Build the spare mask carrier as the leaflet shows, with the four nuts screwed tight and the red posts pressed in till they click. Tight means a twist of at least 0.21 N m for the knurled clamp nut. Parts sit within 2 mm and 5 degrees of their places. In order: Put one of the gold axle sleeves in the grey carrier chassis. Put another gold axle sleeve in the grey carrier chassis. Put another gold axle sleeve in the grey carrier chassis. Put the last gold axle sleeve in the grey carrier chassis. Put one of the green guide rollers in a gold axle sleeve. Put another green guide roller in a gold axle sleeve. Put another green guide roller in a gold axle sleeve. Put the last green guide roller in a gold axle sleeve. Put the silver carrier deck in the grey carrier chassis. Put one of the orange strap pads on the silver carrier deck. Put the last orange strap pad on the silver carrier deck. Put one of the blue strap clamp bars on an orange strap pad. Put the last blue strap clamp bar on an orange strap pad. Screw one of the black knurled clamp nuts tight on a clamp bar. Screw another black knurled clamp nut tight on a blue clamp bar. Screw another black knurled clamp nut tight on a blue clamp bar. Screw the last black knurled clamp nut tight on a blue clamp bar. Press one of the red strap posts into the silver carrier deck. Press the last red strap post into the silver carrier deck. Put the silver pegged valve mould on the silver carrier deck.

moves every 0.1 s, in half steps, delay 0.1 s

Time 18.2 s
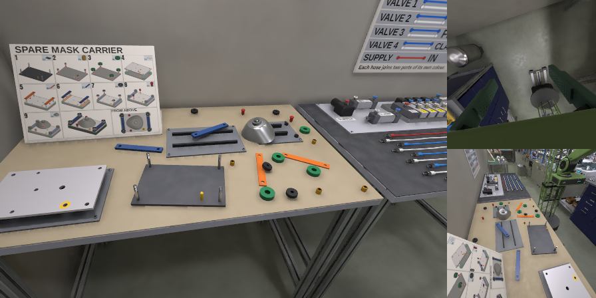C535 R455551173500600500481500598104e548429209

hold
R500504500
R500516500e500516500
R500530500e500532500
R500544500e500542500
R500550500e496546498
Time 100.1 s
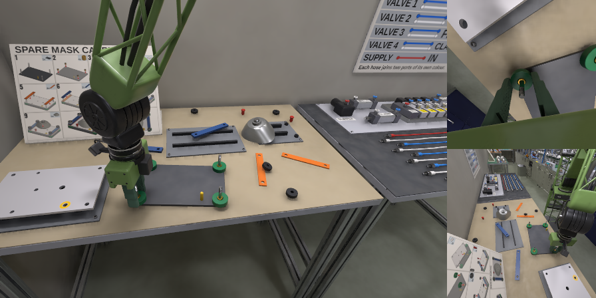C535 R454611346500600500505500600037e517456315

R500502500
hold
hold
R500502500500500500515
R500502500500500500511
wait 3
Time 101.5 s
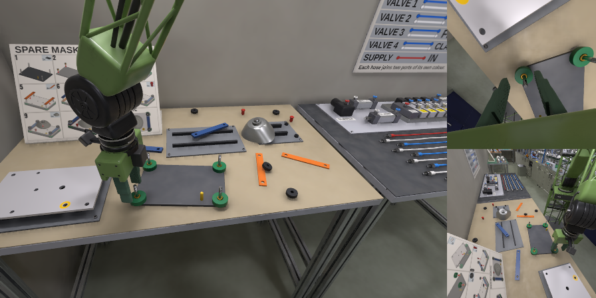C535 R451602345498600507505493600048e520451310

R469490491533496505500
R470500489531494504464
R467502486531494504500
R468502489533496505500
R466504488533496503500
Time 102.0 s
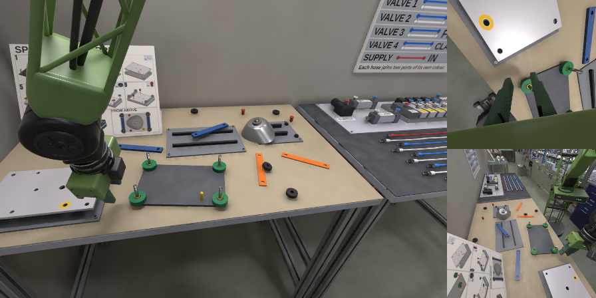C535 R443600342493593536501464593027e515450298

R465502485533496503500
R459502483538494503500
R456502481542494503500
R450502479546494504500
R448500478550494504500
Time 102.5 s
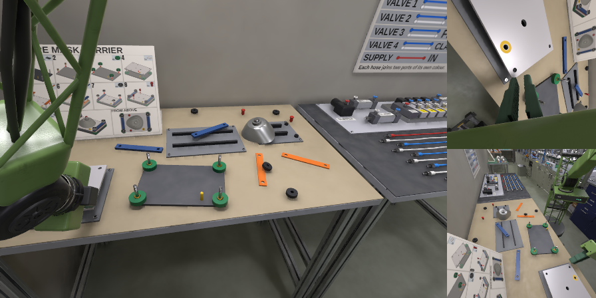C535 R431601337487572568499432573012e503460281

R445500475555496503500
R444500472555496503500
R445498471553496503500
R447496471554496501500
R446496469556498502500
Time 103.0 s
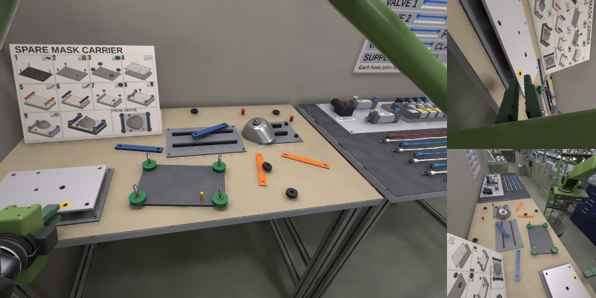C535 R417600330482537591499407537012e489475269

R449498468554500501500
R461514479543500501500
R474532500528500501500
R485528520515500500500
R492512529
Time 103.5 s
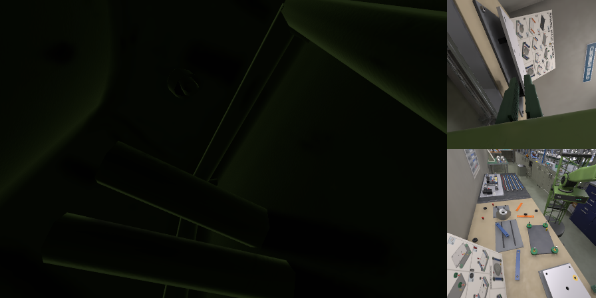C535 R406604326481502598500400502012e476500261

R497500523
hold
hold
R502500501
hold
hold
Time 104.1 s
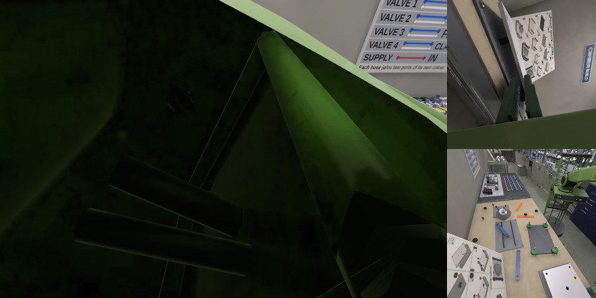C535 R405604329481500598500400500012e474504264

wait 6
R500498511
R497498523
R496498531
R494500530
R494500526
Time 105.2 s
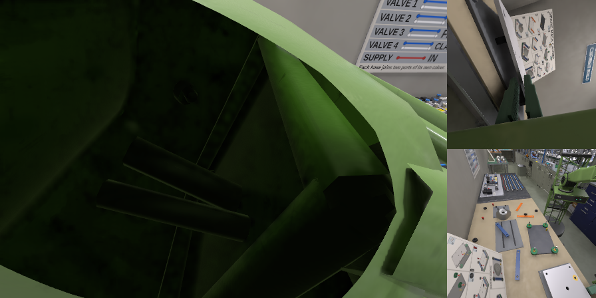C535 R405604334481500598500400500012e475504267

R497500518
R499500508
hold
hold
R500500500
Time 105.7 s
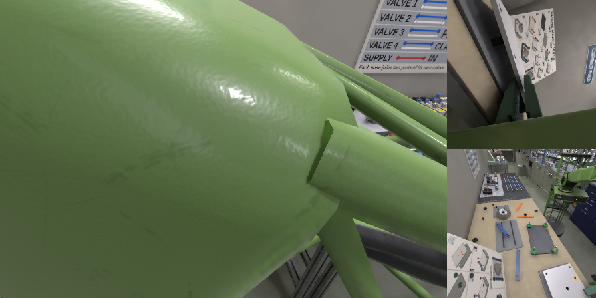C535 R404604338481500598500400500012e475504270

R500500500500500500488
hold
hold
hold
hold
hold
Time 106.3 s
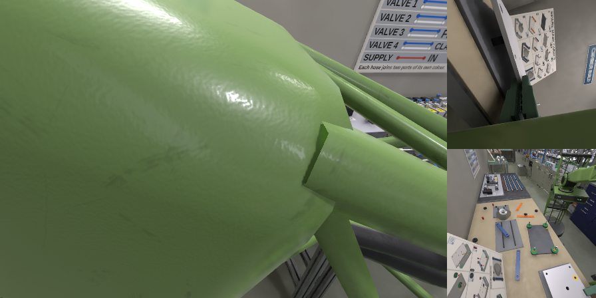C535 R404604338481500598500400500006e474504270

hold
hold
R504482502
R514464504
R544456508
R574464514
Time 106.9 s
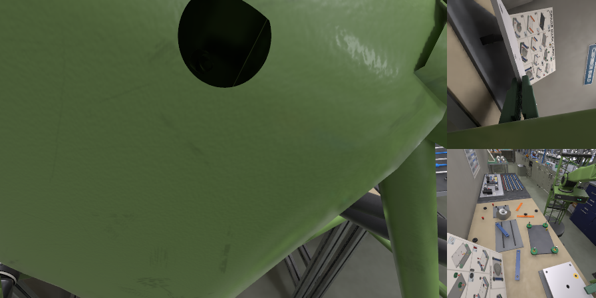C535 R408599338481502598500400502006e478497271

R591472516506502500500
R596474519
R598486519502508501500
R602490521502512501500
R603496519504512500500
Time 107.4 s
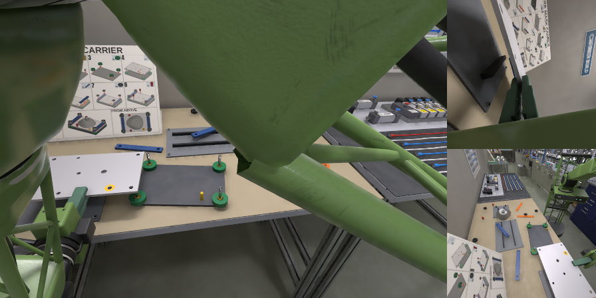C535 R432594343485501599500400501006e483487274

R603498519504512500500
R603496519504512502500
R602498521504512502500
R600498520503512499500
R597498517503510499500
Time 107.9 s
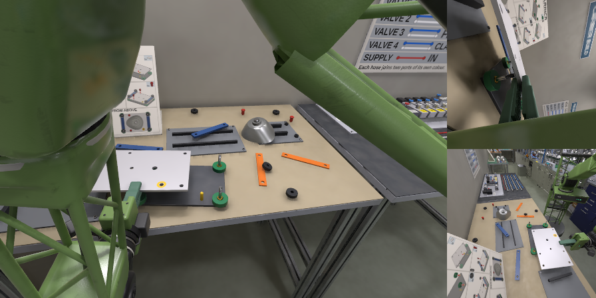C535 R459594348495500600500400501006e487481280

R586496517
R570498514
R550498510
R533498505
R516498502
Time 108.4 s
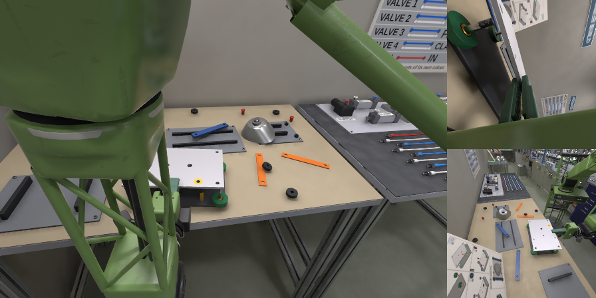C535 R478594352498501600500400501006e490479286

hold
hold
R500496500504500500500
hold
hold
hold
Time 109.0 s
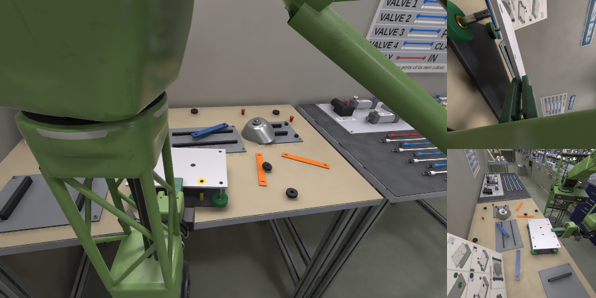C535 R479594352498500600500400500006e490479287

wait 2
R502500501504500500500
R502504501
R500506500
R500506500
R500508500
R500508500
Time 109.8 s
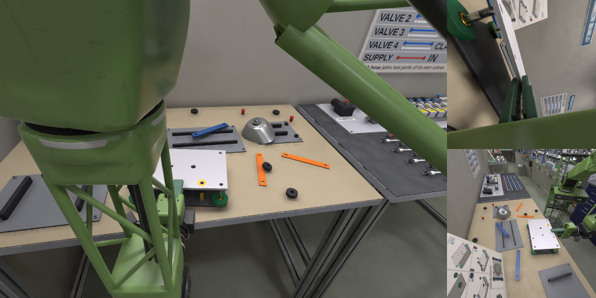C535 R479596352498499600500400499006e489481287

R500508500
R500508500
R500510500
R500508500
R500508500
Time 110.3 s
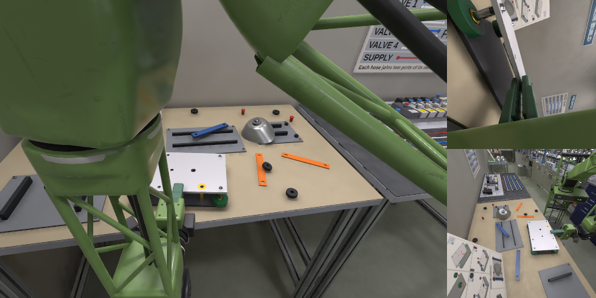C535 R479599352498499600500400499006e487484288

R500508500
R500508500
R500510500
R500512500500500500500
R500514500
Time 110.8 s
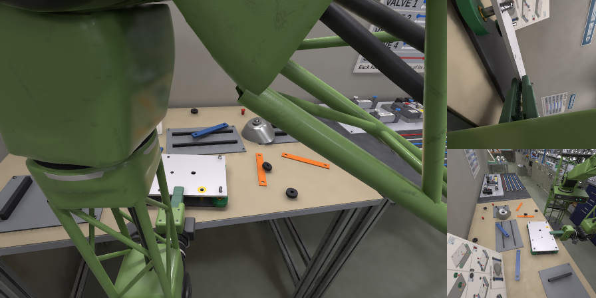C535 R479601352498497600500400497006e485488288

R500498500500500500500
hold
R502494501496500500500
hold
hold
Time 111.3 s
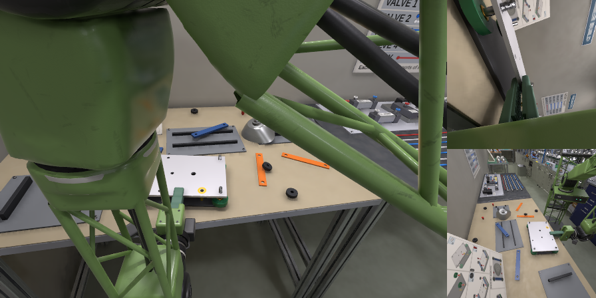C535 R479602352498498600500400498006e485488288

hold
R503490499500500500500
R503482499
R502476501
R502478501
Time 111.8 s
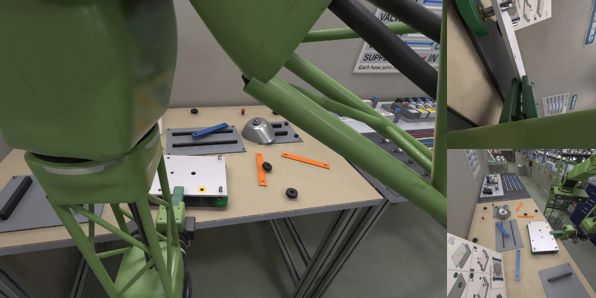C535 R479600352498500600500400500006e486485288

R502478501504500500500
R503478499
R502478501
R502478501
R500486500
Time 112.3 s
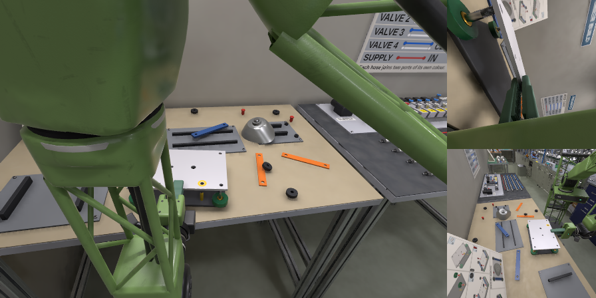C535 R480595352498499600500400499006e489481287

hold
hold
R500496500
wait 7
R500496500
hold
hold
hold
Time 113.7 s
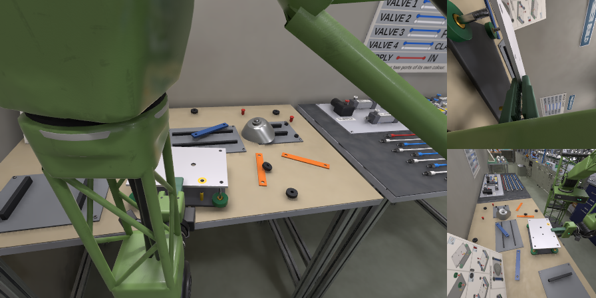C535 R479594352498499600500400499006e490479287

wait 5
R501498498
R501502498
R500506500
R500508500
R500508500
R498508499
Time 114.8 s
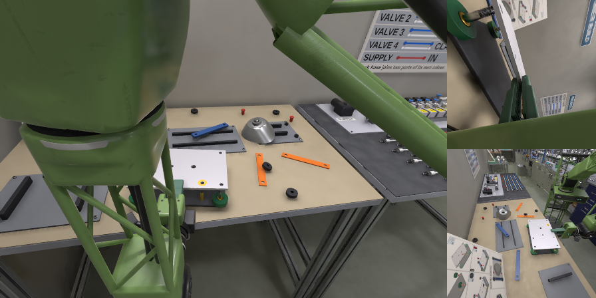C535 R480596352498499600500400499006e489481287

R500508500
R500508500
R500508500
R500510500
R500510500
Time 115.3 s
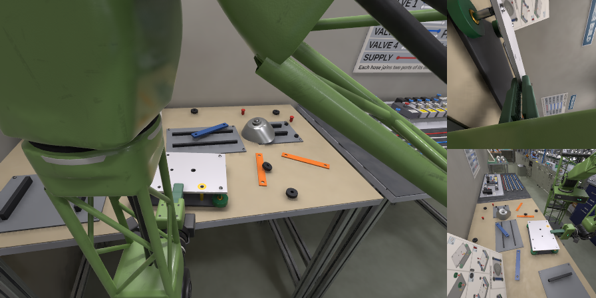C535 R479599352498499600500400499006e487484287

R500508500
R500508500
R500508500
R500508500
R500508500
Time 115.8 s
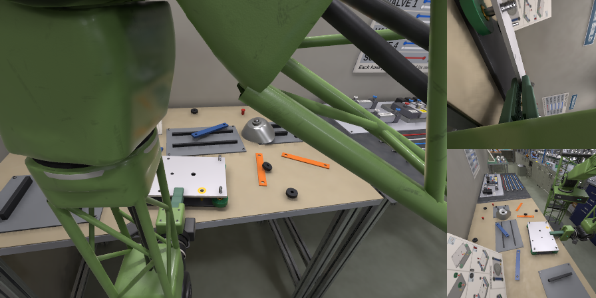C535 R479602352498499600500400499006e485487288

R500508500
R500508500
R501506498
hold
R500498500
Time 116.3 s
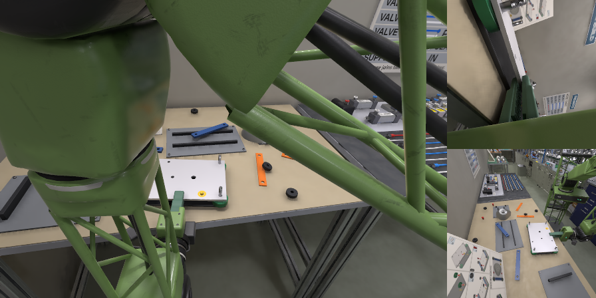C535 R479605352498499600500400499006e484490288

hold
hold
R500498500500500500514
R500498500500500500505
hold
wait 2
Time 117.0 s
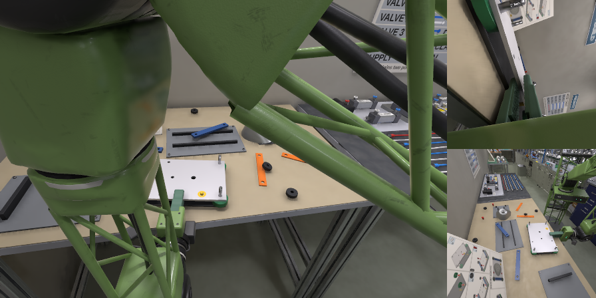C535 R479605352498499600500400499011e484489288

hold
R501500487
R501498472
R500498459
R501496455
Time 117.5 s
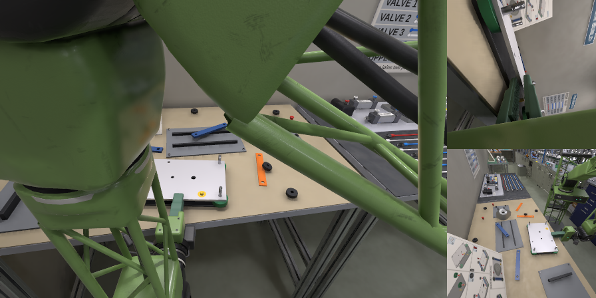C535 R479604348498499600500400499011e483490285

R501476461
R504454476498502499500
R516450492487502501500
R526458506474500500500
R531476513463500500500
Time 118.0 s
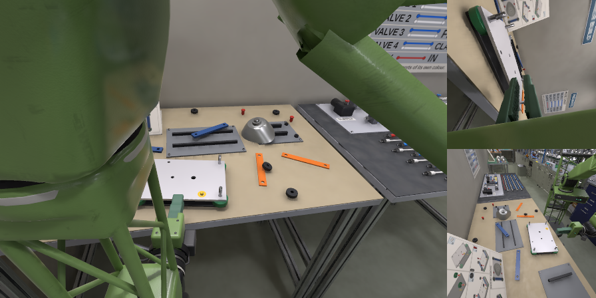C535 R482596341498506600500400506011e488480277

R532496511454500500519
R536506508450500501500
R539508510448500500500
R538510507448500500500
R539508505448502500500
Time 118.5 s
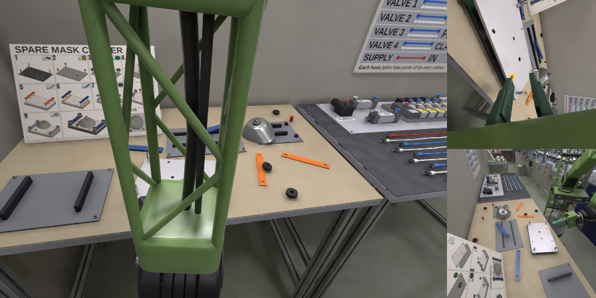C535 R491595345498547588499412547030e508454283

R542508504448502500500
R542508504448500500500
R540506504448500500500
R540504504451500499500
R532502502457500499500
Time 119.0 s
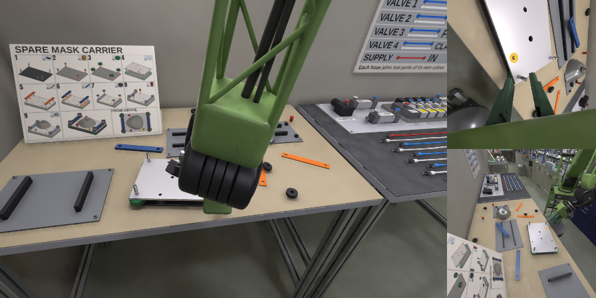C535 R502597346499582557499443582030e531436296

R525502502465500501500
R523502501470502500500
R522502500474502500500
R515502500478500500500
R513500499483500499500
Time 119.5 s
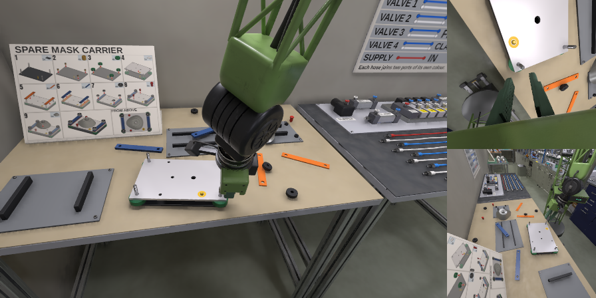C535 R509598346500595531499469595030e544430305

R513500501485500500500
R513500501485500500500
R513500499483500499500
R513500499483500499500
R513502499483500499500
